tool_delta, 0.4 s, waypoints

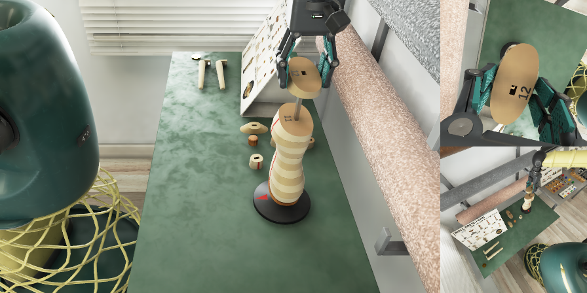R 153 341 588, 1 100 0, -100 1 -1, 63. Base. Camera 698, 0 66 75, 100 -1 0

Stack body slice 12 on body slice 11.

R500500507500500500488 B500500500
